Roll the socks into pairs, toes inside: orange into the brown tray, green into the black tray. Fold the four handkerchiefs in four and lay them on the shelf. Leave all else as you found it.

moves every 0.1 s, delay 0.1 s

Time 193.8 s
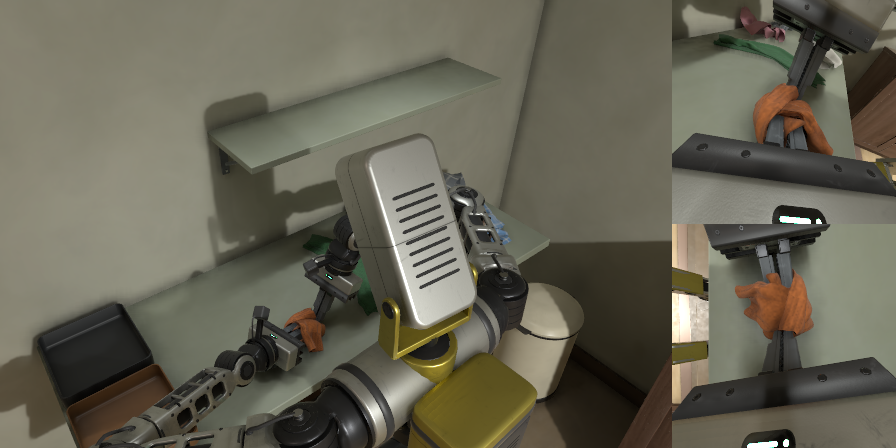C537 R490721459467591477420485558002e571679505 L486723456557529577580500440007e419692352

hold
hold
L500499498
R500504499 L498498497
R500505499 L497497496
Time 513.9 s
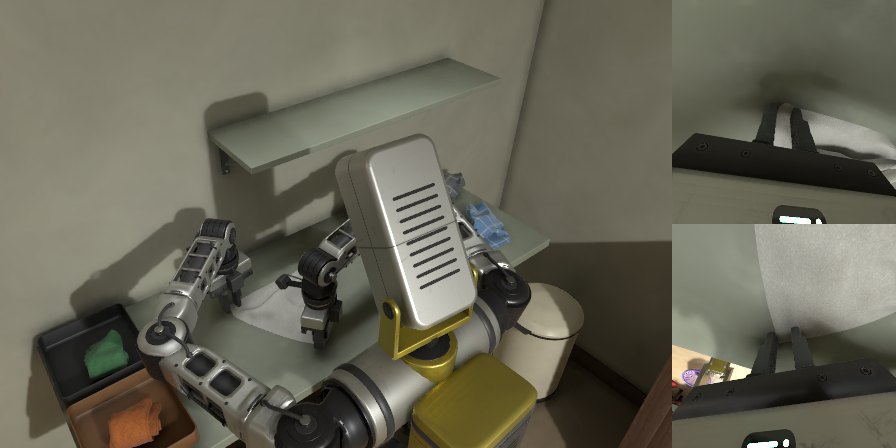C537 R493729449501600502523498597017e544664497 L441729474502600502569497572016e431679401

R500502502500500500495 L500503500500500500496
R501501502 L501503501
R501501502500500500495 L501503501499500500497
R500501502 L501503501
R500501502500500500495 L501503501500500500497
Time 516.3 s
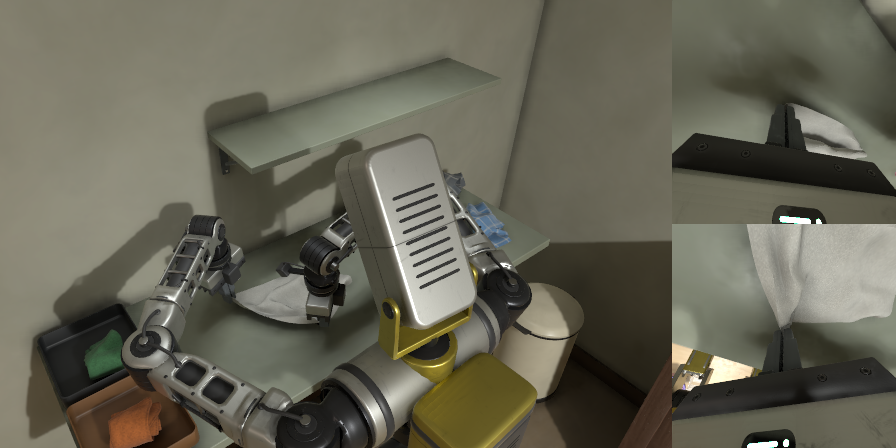C537 R495719457503598518513482598002e546657496 L440720473509598515548483586002e426678394

R503482511508495499500 L498482496507489496500
R503482512509495499500 L498481496508488497500
R502481512509494499500 L498481495508487497500
R502480513509493499500 L499480496508487497500
R501480513509493500500 L499480495508488497500
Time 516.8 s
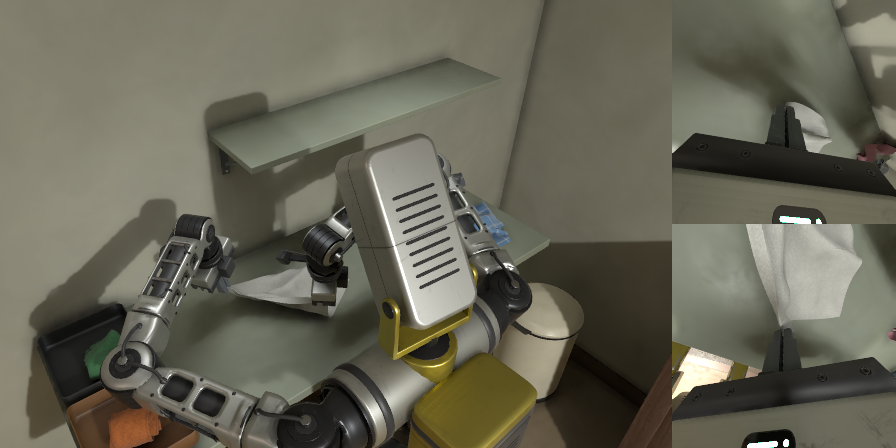C537 R496708464500594535500465594002e548649494 L439708470508594534523465591002e422676384

R501479514509493500500 L499480495509488497500e494493482
R501479514510493500500e509485496 L499480495509487498500
R501478514510493501500e510478493 L500478495509486499500
R501478514510493501500e512475492 L500477494510486499500
R500479514510493501500e512482493 L500479494510487500500
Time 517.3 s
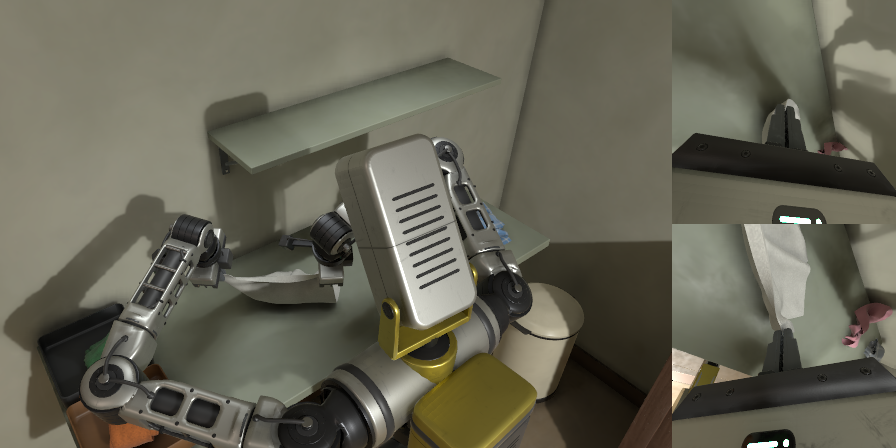C537 R496695472493585552488448585002e553640491 L439696467500586552499448586002e419672374

R499478514510493501500e512488496 L500479495510487500500
R499478514509493501500e512491498 L501478495510487500500
R499478514509493502500 L502478495509486501500
R498479514510492502500 L502479495509486502500
R498479514510492503500 L502479495509488503500
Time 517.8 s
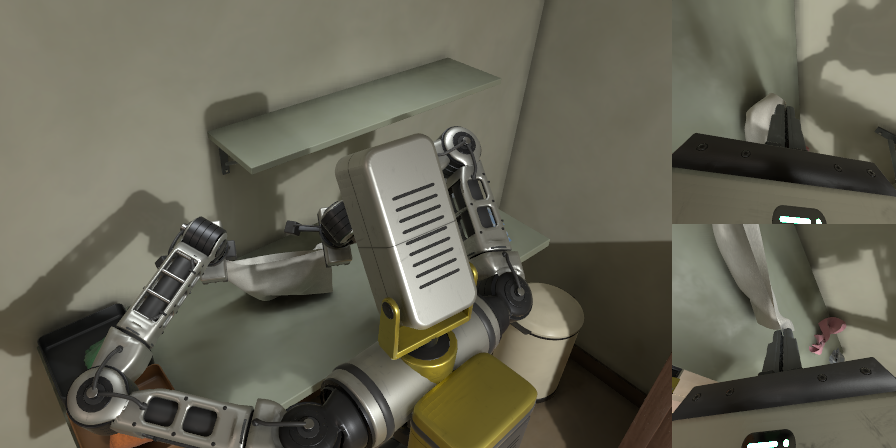C537 R496685479483576563480434573002e560635490 L439685464484576563481435573002e419669368

R497479514509492503500 L503479495509489503500
R497479513509491503500 L503479496509490503500
R497480512509491503500 L503480496508491503500
R497480512508491503500 L503481496508491503500
R497481512507492503500 L504481496508492503500
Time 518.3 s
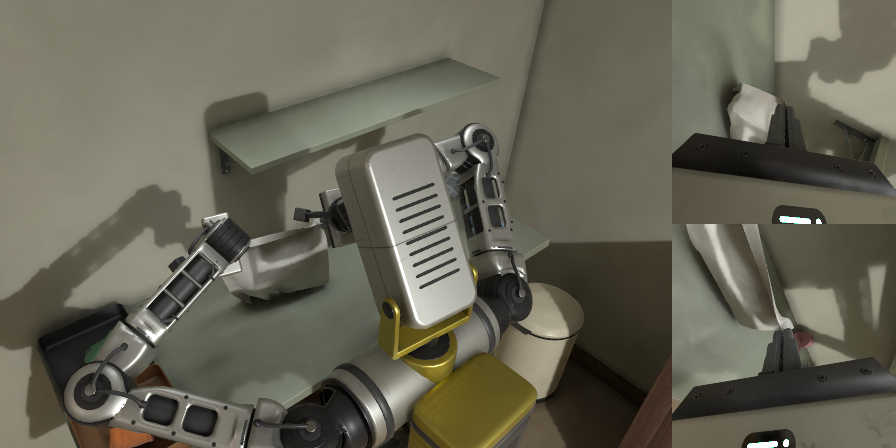C537 R494672487466562571473421555002e569634491 L441672461466562571473421555002e419664368

R497482511507492504500 L504482496507492504500
R496483510507492504500 L504483497506492504500
R496484510507493504500 L504485497506493504500
R497485509506493504500 L503485497506493503500
R497486508505494503500 L503486498505494503500
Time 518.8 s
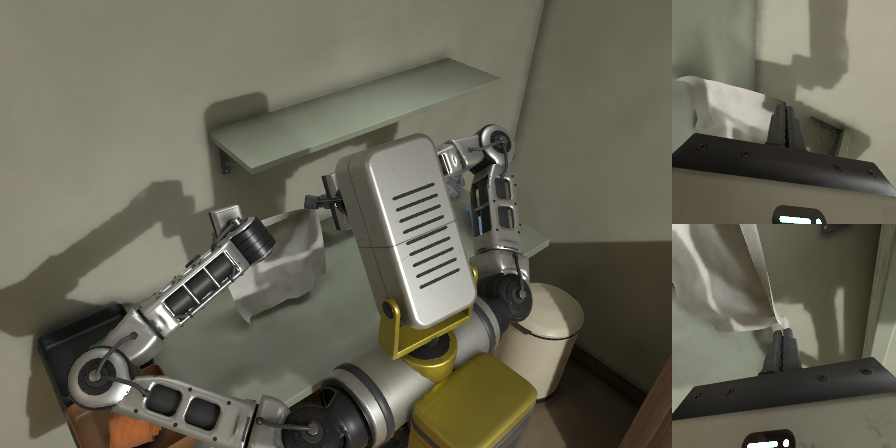C537 R492663492451550572472413541002e578636493 L443663460452550572472414541002e421659372

R497487508505494503500 L504487498505494504500
R497488507505495503500 L503489498505494503500
R498490506504496503500 L503490499504495503500
L501494499
R500499501
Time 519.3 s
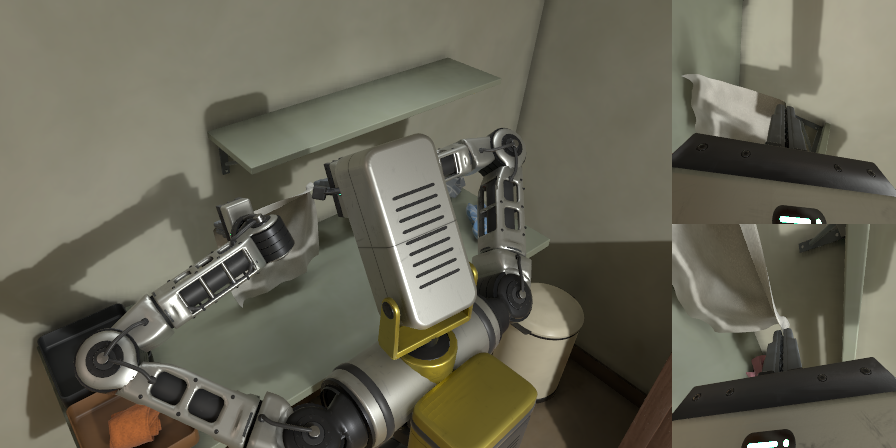C537 R491658495445543571473410534002e582638494 L445658459444543571473410534002e423655375

hold
hold
hold
hold
hold
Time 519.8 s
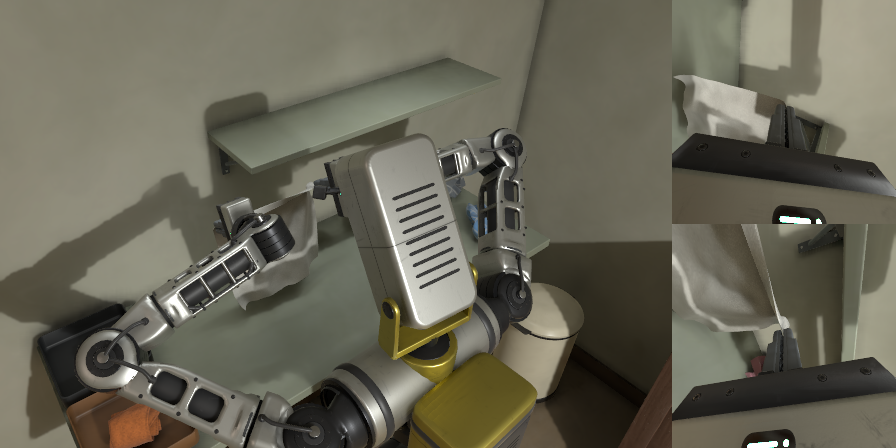C537 R491658495445543571473410534002e582638494 L445658459444543571473410534002e423655375

hold
hold
hold
hold
hold
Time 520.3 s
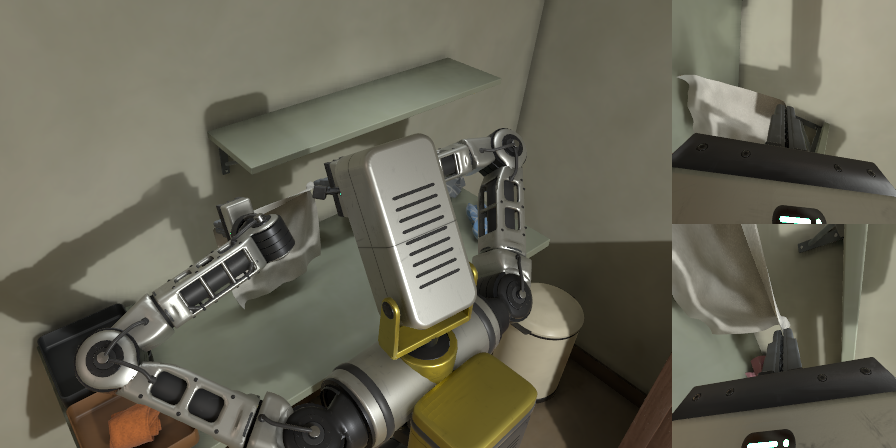C537 R491658495445543571473410534002e582638494 L445658459444543571473410534002e423655375

hold
hold
hold
hold
hold
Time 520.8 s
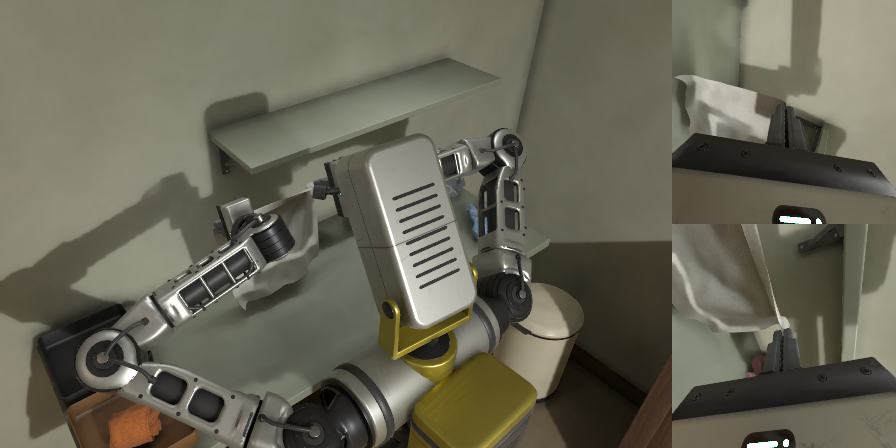C537 R491658495445543571473410534002e582638494 L445658459444543571473410534002e423655375

hold
hold
hold
hold
hold
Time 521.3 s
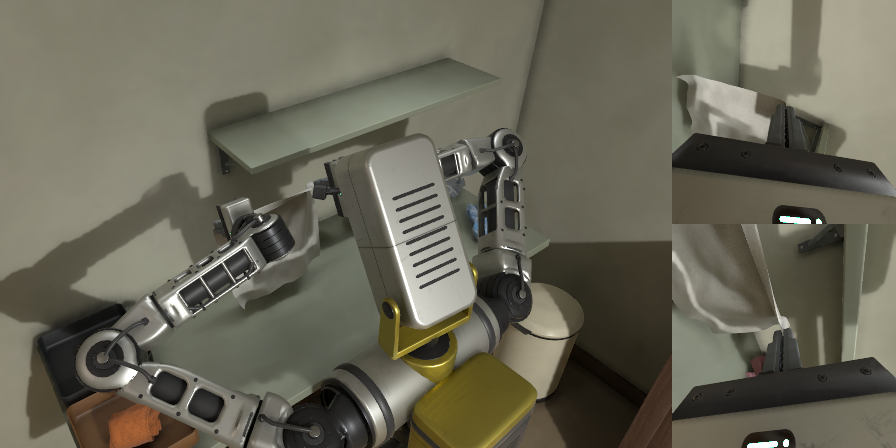C537 R491658495445543571473410534002e582638494 L445658459444543571473410534002e423655375

hold
hold
R505503493500499501500 L506498493
R510505486 L511497486501500501500
R512506485501500501500 L512497485
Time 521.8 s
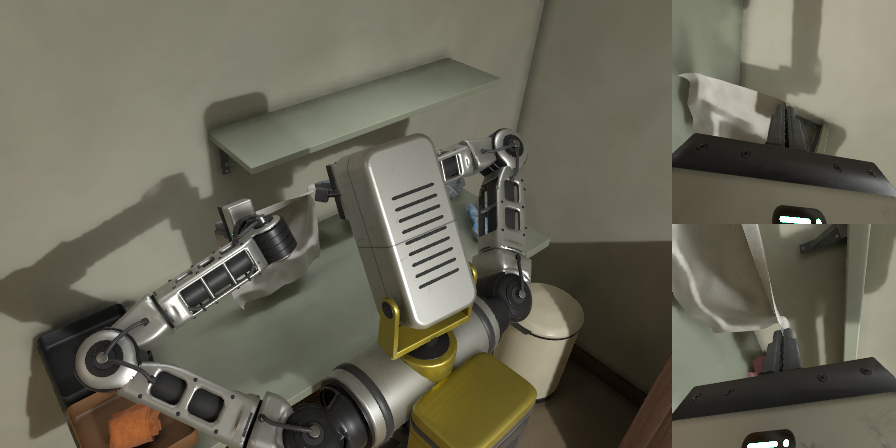C537 R493659492444543571474410534002e583638494 L447658456444542571474409533002e423654375

R509507487501500501500 L509500487501500500500
R508508489 L508502489501500500500
R507508490501500500500 L506502491e501494495
R505509492 L505503493e502491494
R504509495 L504505495e502493495
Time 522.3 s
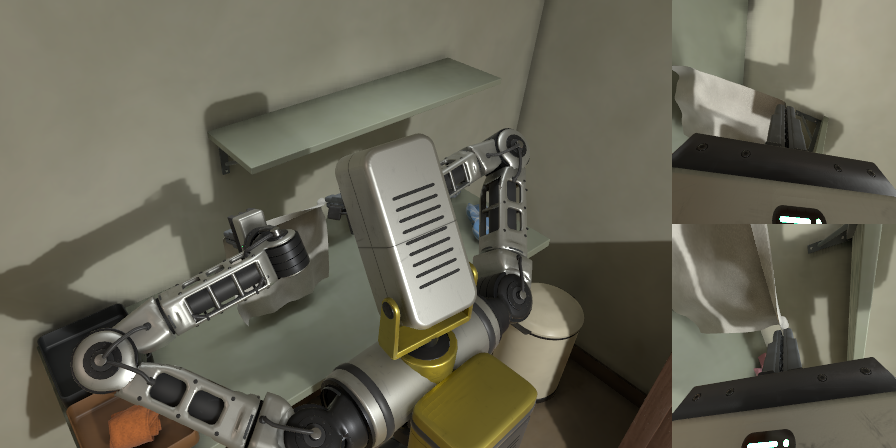C537 R497664486443541571475409532002e583637493 L452659450444541572474409532002e423652372

R503509497 L503507497e501497497
R501509498 L502508498
R499511500 L500509500
R498513502499500500500 L498512502
R497514504 L497515504499500500500
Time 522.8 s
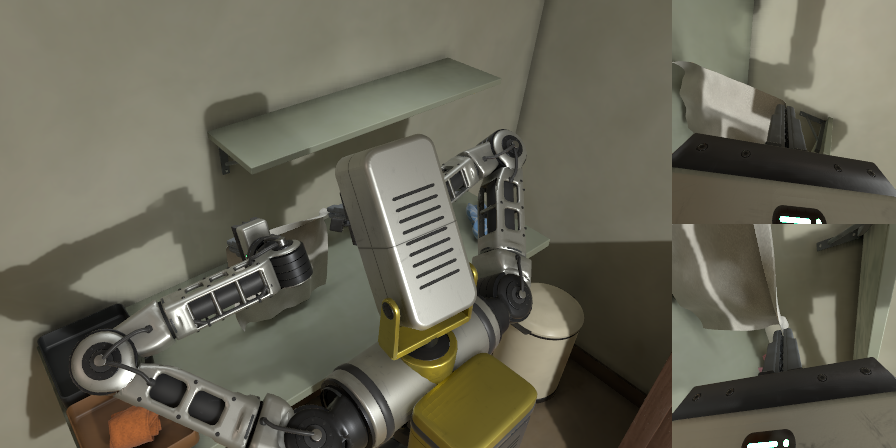C537 R497670486443541571475409533002e582639495 L452664450444542572474409533002e423653372

R496515506499500499500 L495515506499500499500
R494516508498500498500 L494515508499500499500
R492515510 L492515510499500499500
R491514513499500499500 L490515513498500499500
R489514515498500499500 L488514515498500499500
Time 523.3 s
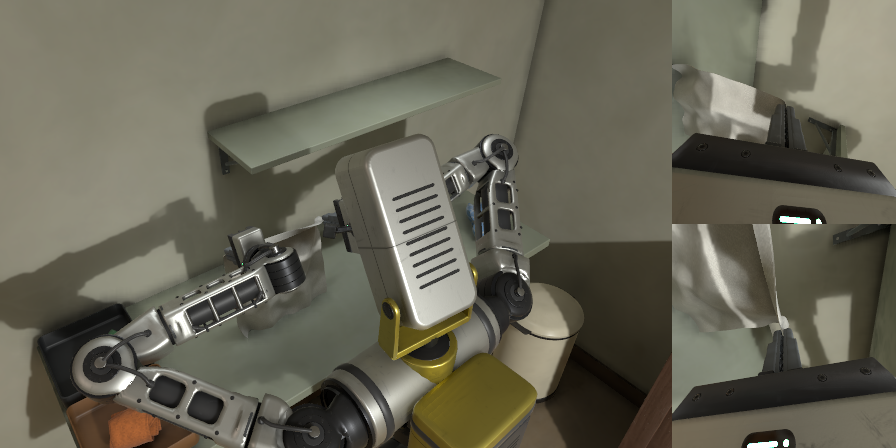C537 R494678490444544570473410535002e580644497 L448672455444544570473410535002e422658373

R488513516498500498500 L488515516498500498500
R488513516498500498500 L488514516
R488514516498500499500e496506503 L488514515498500499500
R488514515498500499500 L488514515498500498500
R488513515498500499500 L488514515e499513505
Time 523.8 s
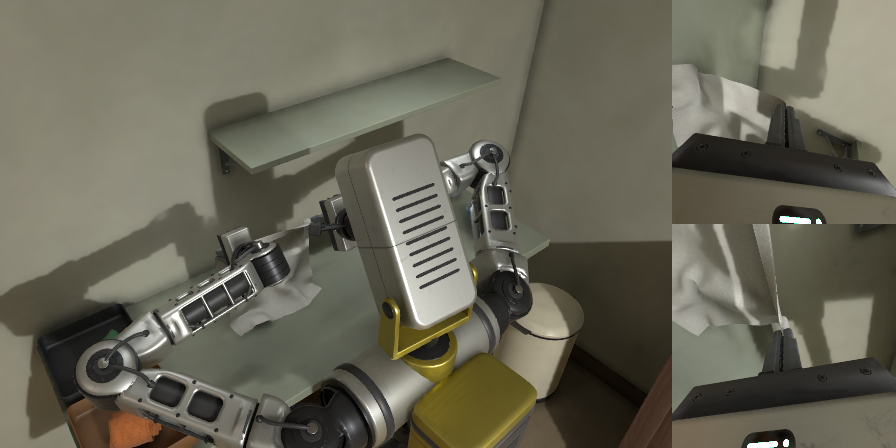C537 R487685499446548569470413538002e577648500 L441680463446549568470413538002e421663375

R489513516498500499500 L488514515499500499500
R489513516499499499500 L489513516498500499500
R488513515499500498500 L489513516498500498500
R488513515498500498500 L488514515498500498500
R488512515 L488513515
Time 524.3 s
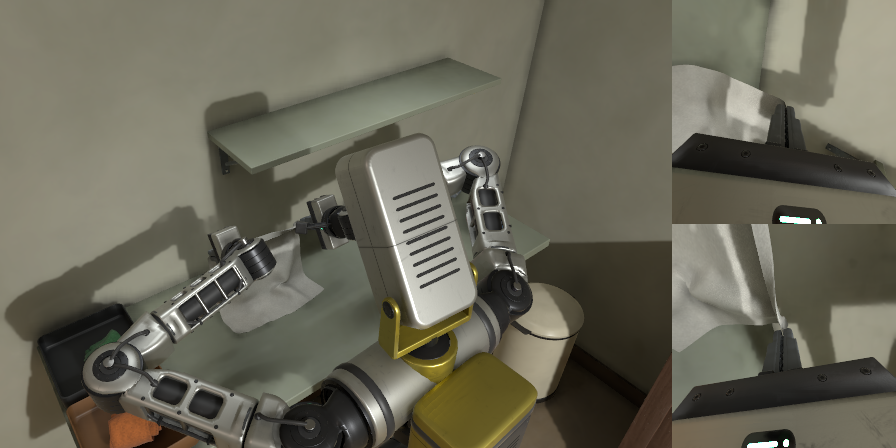C537 R480693508447552567467415541002e573653501 L434688472447553567467415541002e421669378

R489511515499500499500 L489512515499500499500
R489511515498500499500 L489512515498500499500
R489510514 L489511514
R489511514499500499500 L489511514499501499500
R489510514499500499500 L489511514
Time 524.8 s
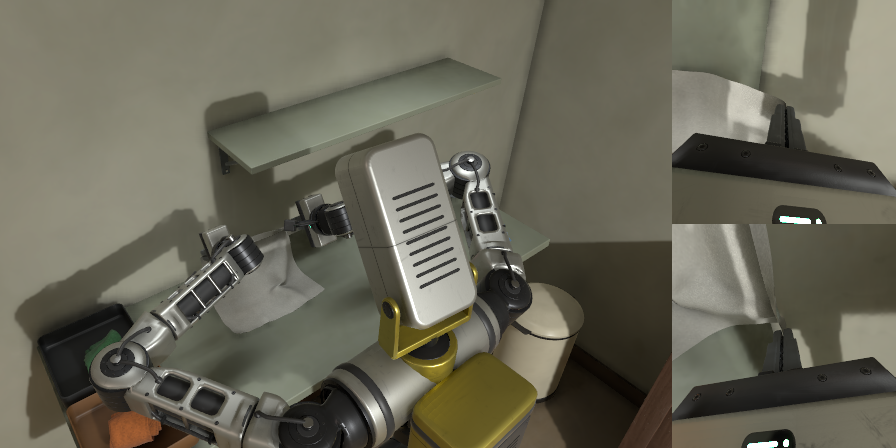C537 R473699516448555565466417543002e569656502 L428694480448555565466417544002e421672382

R490510514498500499500e493502500 L489511514499500499500
R490509514 L490511514499500499500
R490507513499500499500 L490510513499500499500
R494505508 L494505508
L498501502
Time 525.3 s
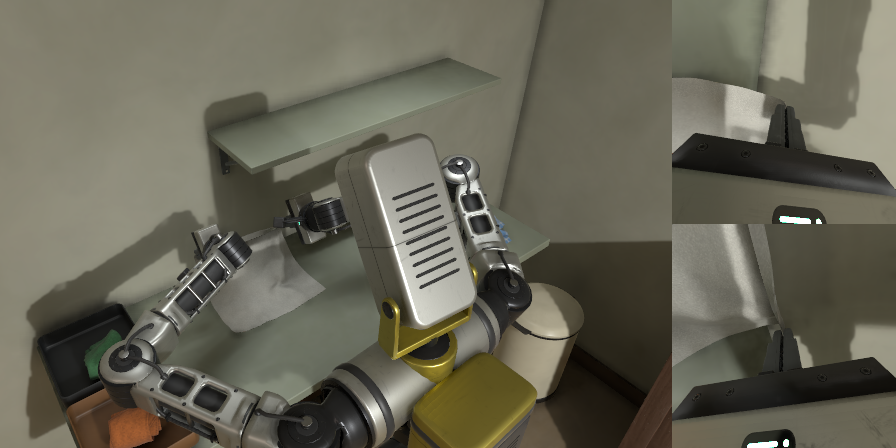C537 R468703523449558564464418545002e565658502 L423699487449557564465418545002e423675385

hold
hold
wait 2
R504501494 L504502493499500499500
R508503488 L508505487
R510503486 L510506485499499499500e497497492
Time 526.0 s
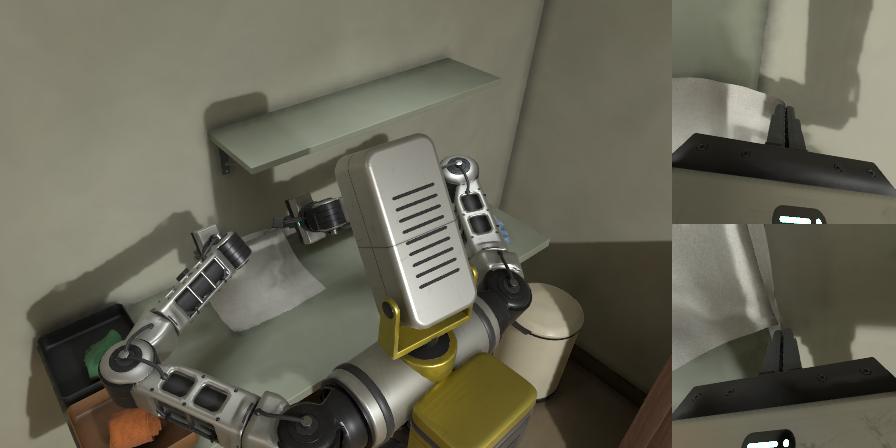C537 R469704521449558564464418545002e567658503 L424700485450558564464419546002e422675383

R510503486499500499500 L510506486e498497494
R510504486498500499500 L510506487498500499500
R510504486498500499500 L509506486
R510505485498501498500 L510506486498501498500
R511505485498501498500 L510507487498501498500
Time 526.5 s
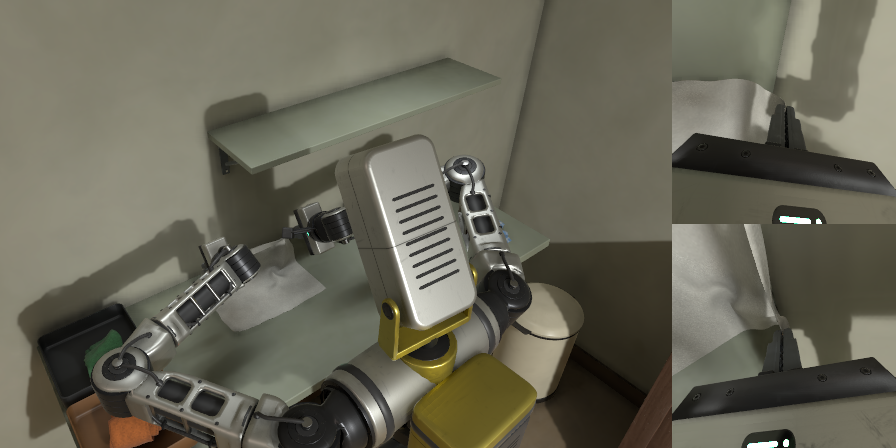C537 R476706512451560563463420548002e569658503 L430704476451561563462421548002e421675380

R511506485498501498500e501496499 L509508487498501499500
R511506486498501499500 L510508487498501499500
R510507486498501499500 L509509487498500498500
R510509487498501498500 L509510488498500498500
R510510487498501498500 L509511488498501498500
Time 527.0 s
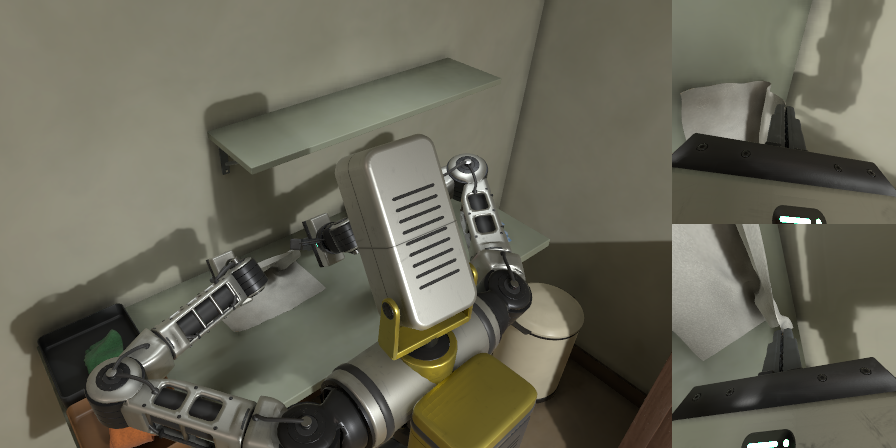C537 R481709505453563561462423551002e570658503 L435708470453564561461423551002e420677376

R510511487 L509513488498501499500
R509511488498501499500 L509513489497501499500
R508512489498501498500 L508513491497501498500
R508512490498501498500 L506513491
R507512491498501498500 L506513492498501499500
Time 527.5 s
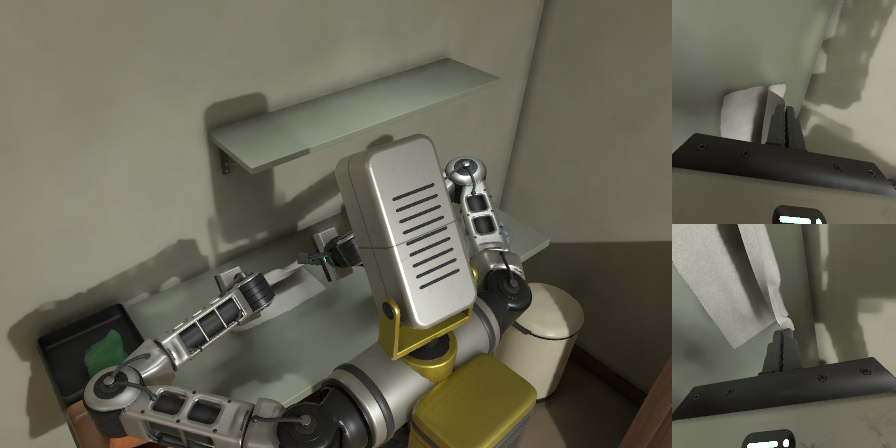C537 R487715498456567560461426554002e569660503 L440715464456568559460426554002e419679374

R506512491498500499500 L506513493498501499500
R506512492498500499500 L505513494498500498500
R506512493498501498500 L504513494498500498500
R505512494 L504513495498501499500
R502508496e497500500 L502508497
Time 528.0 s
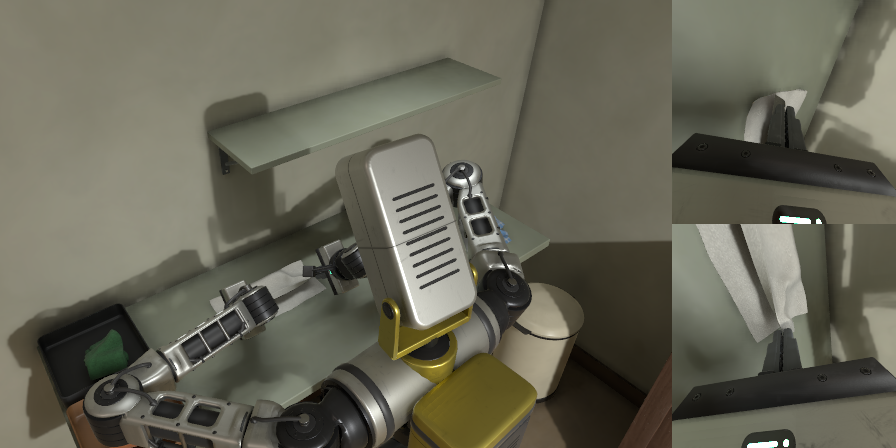C537 R490722494458570558459429557002e568663504 L443722460459571558459429557002e419683373

R501502499499500500500
hold
hold
L500500500
R500501499 L501501499
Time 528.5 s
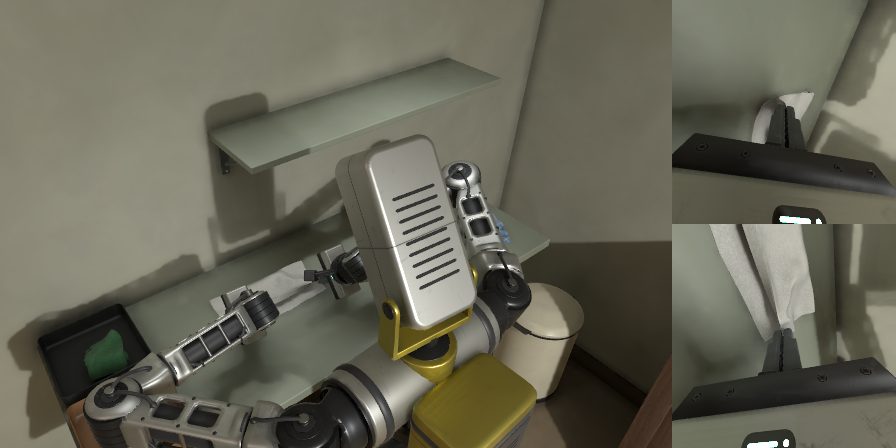C537 R490723493459571557459429558002e568662504 L443723460459571557459430558002e419683373

R502504496 L502504497
R505508493500501499500 L504508494
R506508492 L504508493
R505506493500500500507 L503506495500500500510
L502503498500500500507
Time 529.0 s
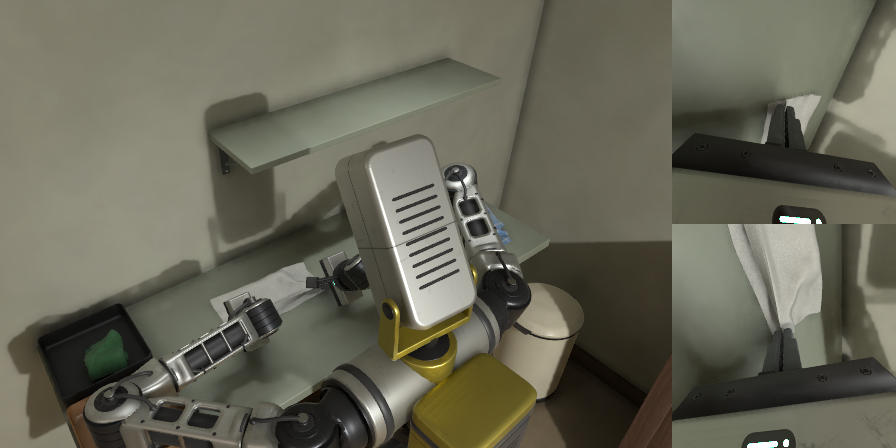C537 R493727490459571558459429558008e566664504 L445726457459570558459429557010e419685372

R500500501500500500508 L500500501500500500510
R499498502 L499498503
R499499502 L499499502
hold
R500499500 L500499500
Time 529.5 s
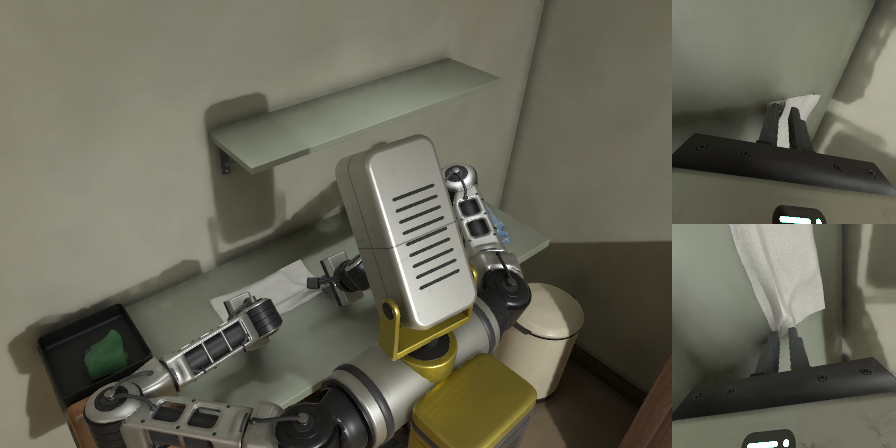C537 R492726491459571558459429558014e567664504 L444726458459571557459429558014e419685372

R503498495 L504498495e498495497
R507496489 L507496490
R509494487 L509494487
R509491487 L509492487
R509488487 L508488487
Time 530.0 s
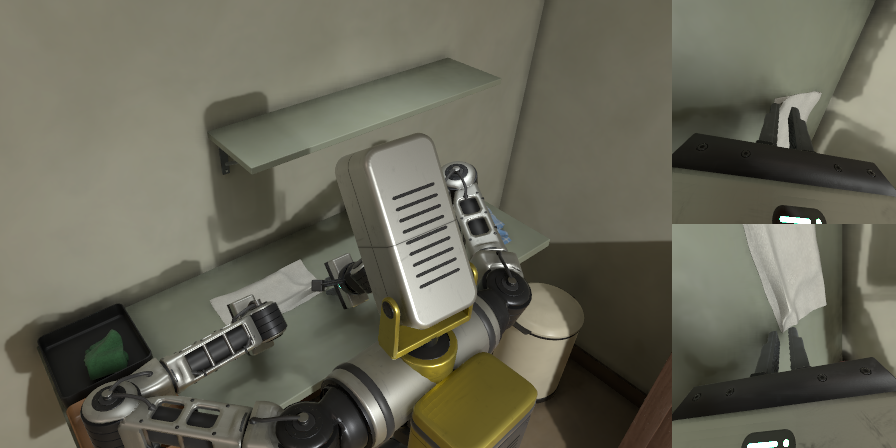C537 R497722485459571558459429558014e566662503 L449722452459571558459429558014e419683371

R508487488 L508487488
R505492493 L505492493
hold
L500500500
hold
R500499500
